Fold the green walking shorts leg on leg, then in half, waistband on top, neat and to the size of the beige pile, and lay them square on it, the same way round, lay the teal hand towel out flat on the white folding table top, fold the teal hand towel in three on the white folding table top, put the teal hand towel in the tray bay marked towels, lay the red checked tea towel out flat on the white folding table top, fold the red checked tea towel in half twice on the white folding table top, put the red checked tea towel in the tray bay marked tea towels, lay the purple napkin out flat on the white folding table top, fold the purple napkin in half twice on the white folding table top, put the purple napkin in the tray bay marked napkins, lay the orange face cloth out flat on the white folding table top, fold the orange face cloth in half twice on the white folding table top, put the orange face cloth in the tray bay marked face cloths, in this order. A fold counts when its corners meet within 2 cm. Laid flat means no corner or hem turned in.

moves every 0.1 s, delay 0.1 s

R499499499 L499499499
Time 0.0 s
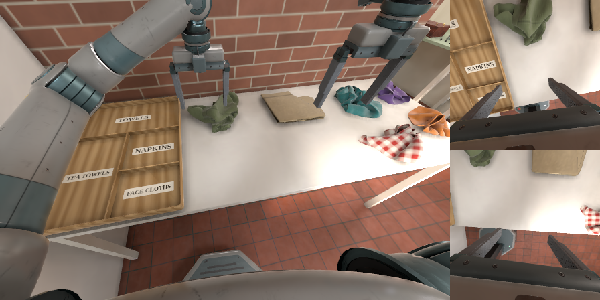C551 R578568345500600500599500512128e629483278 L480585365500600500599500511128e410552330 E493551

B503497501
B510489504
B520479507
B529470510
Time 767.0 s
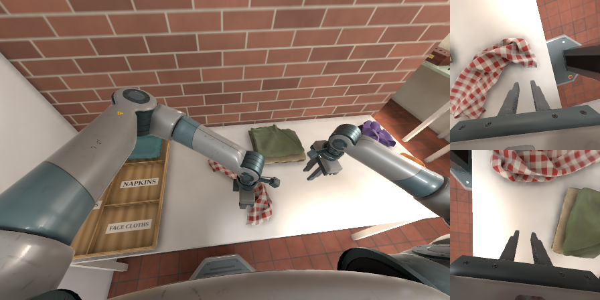C551 R591663344499600509488491599032e647600273 L515666313500600500494500400032e439567333 E493551

hold
B501500500
B508500500
B520500500
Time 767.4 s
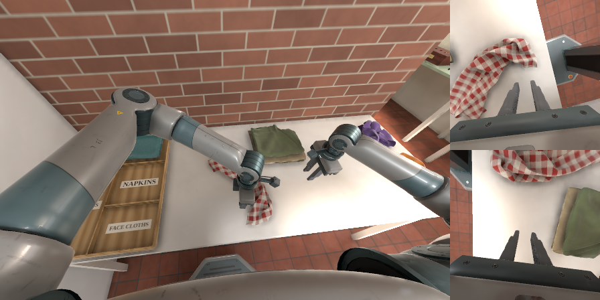C551 R591663344499600509488491599032e647600273 L515665313500600500494500400032e439567333 E493551

B532500501
B539500501
B538500501
B530500500
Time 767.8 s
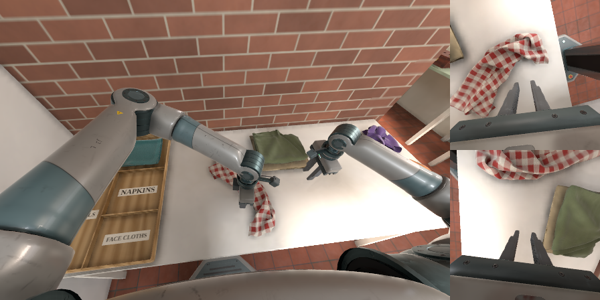C551 R591663344499600508488492599032e647600271 L515666314500600500494500400032e439567331 E493551

B515500500
L500496492
hold
hold
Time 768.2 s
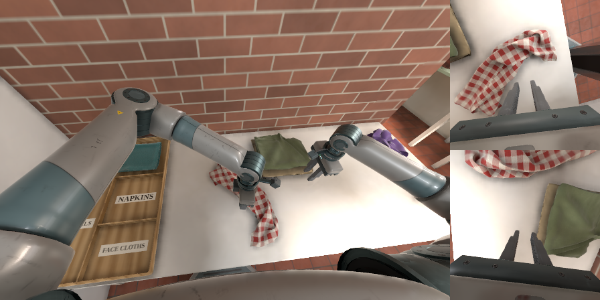C551 R591662343499600509488491599032e647599273 L515665312500600500494500400032e439567333 E493551

hold
hold
hold
hold
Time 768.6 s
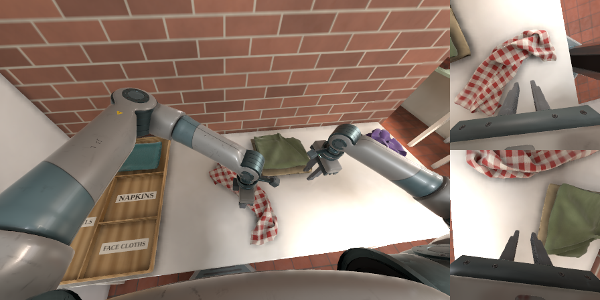C551 R591663344499600508488492599032e647600272 L515666313500600500494500400032e439567332 E493551

hold
hold
hold
hold
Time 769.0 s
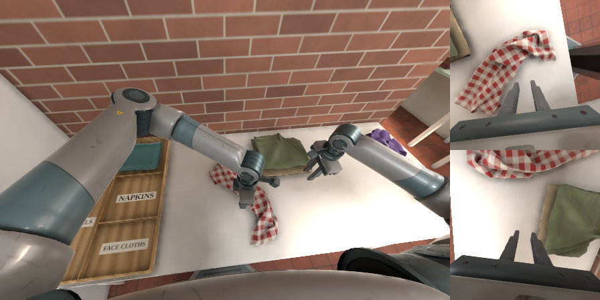C551 R591663344499600509488491599032e647600273 L515665313500600500494500400032e439567333 E493551

R487497506500498500500 L493499502500496500500
R475494513499495500500 L487498504500492500500
R460492520498492499500 L479497507500487500500
R450491524498490499500 L472497509500483500500
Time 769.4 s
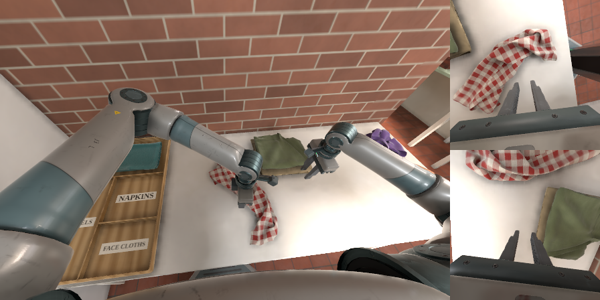C551 R587662346498600508486492599032e644602276 L513665314500600500499500400032e437567333 E493551

R443492526497489499500e456521554 L469497511500480500500
R440493528497488499500e457510557 L467497511500479500500
R439495529497488499500e458499560 L468497511500478500500
R440496530498488499500e455498558 L467498511500478500500
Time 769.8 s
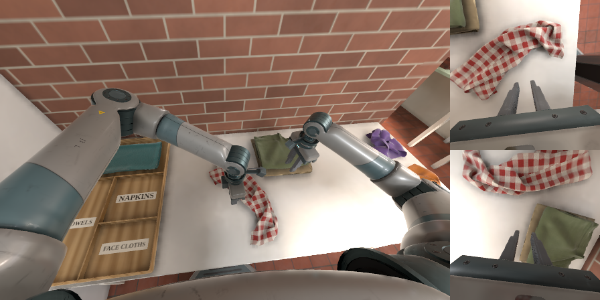C551 R568660356499600504472496596032e629608295 L503664318500600500523500403032e425567332 E493551

R440498531498488499500e453495556 L467498510500478500500
R440499531498488499500e451493553 L466498510500479500500
R441499530498488499500e450493548 L466498510500479500500
R444499529499488499500 L466499510500478500500
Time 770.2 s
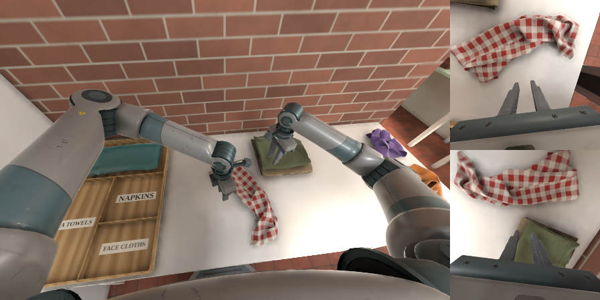C551 R552660364499600501462499592032e619607308 L494664321500600500542500409032e417567331 E493551

R445501529499489500500 L467499510500478500500
R446504530500490500500 L467500509500477500500
R446509529501490500500 L468500509501477501500
R446512528501490500500 L468501509500477501500
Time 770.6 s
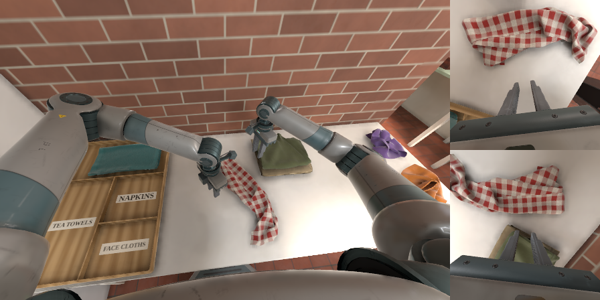C551 R535661374500600499451501587032e603606320 L484664324500600500563499422032e406567328 E493551

R446516528501490500500 L469502510500477500500
R447519529501490500500 L469502510500477500500e471500488
R447523529501490500500 L469502510500477500500
R449524528501490500500 L470502509500478500500
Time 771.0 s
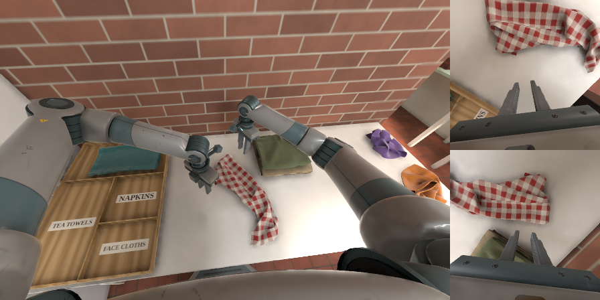C551 R517668384500600499441501580032e581607329 L474665328500600500582500443032e395568323 E493551

R457522524501492500500 L474502507500481500500
R467518519501493500500 L479502505500485500500
R480512512 L487501503
R491506506502498501500 L493500501501495501500
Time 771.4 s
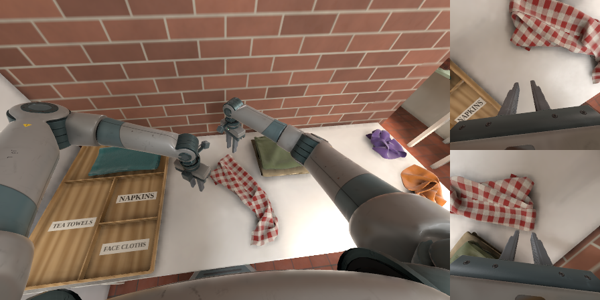C551 R506674390501600499435502576032e569606332 L467666330500600499590499457032e389568320 E493551

hold
R500500500
L501499499500500500500
hold
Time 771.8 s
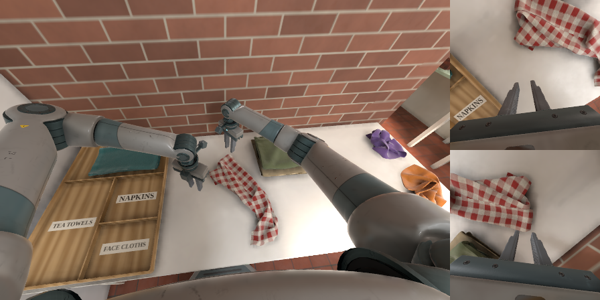C551 R504675392500600500434500575032e566606333 L466666330500600500592500460032e387569320 E493551

hold
R499500498 L502501502500496500500
R498501497 L506504504500491500500
R496503496 L511507507500485500500
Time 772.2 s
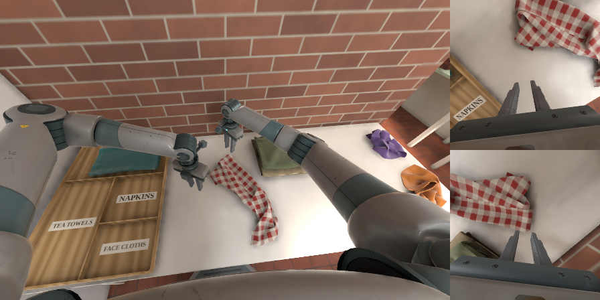C551 R504675392500600500434500575032e566606333 L466666331500600500592500462032e388569320 E493551

R494504495 L515509509500481500500
R493504494 L516510510500478500500
R492503493500499500500 L515510510500477500500
R493503494 L515511511501476500500e516513505
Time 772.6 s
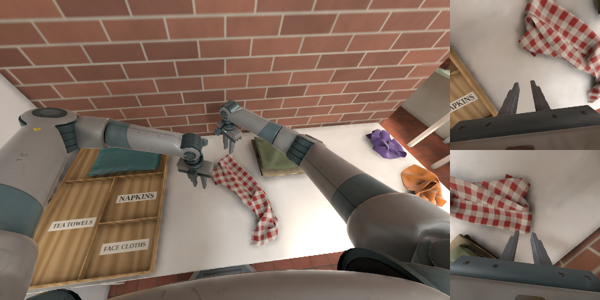C551 R502677390500600500434500575032e565607332 L471670334500600499599500484032e392574321 E493551

R493502494 L515512511501476500500
R493502494 L516512512501477500500
R493502494 L517512513500477500503
R493503494 L516513512500477500500
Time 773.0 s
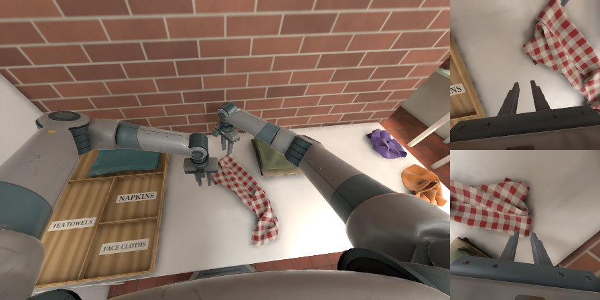C551 R500678389500600500433500574032e564607332 L475673338500600500600500507032e396576322 E493551

R493504494500499500503 L516513512500476500496
R493504494 L516512512501476500500
R494504494500499500497 L515511512501477500500
R495503494 L513510510501480500500
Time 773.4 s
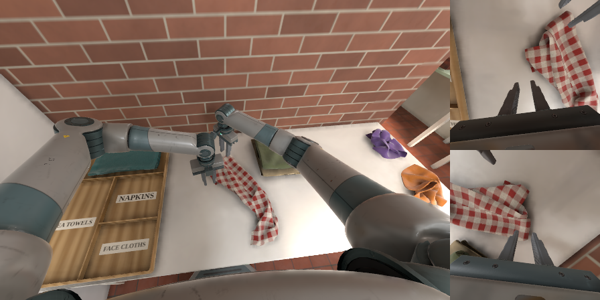C551 R498679387500600500433500574035e562608331 L480677342500600499595501532031e402581323 E493551

R496502494 L510508508501484500500e512508502
L507505504
hold
hold
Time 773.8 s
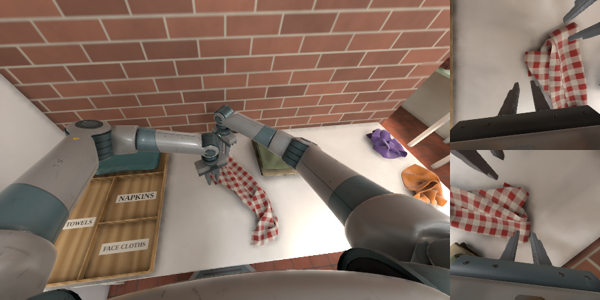C551 R496680386500600500432500574031e562609331 L483679344500600500588500547031e406584324 E493551

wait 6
R501498499 L501499500
hold
hold
hold
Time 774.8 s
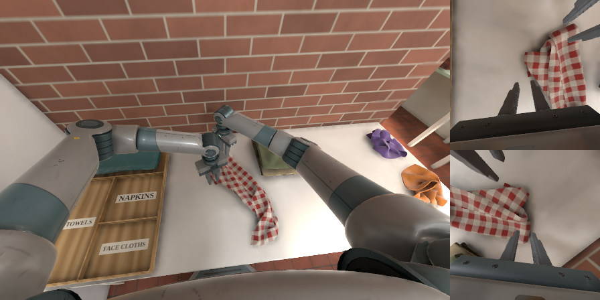C551 R496679386500600500432500574031e562609331 L483679345500600500588500547031e406584324 E493551

R500499499
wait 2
R500501499500500500504 L495498496500504500500
R500503499500501500503 L490496494500508500500
R500505499499501499500 L483494492500513500500
R500507499 L478492490500518500500
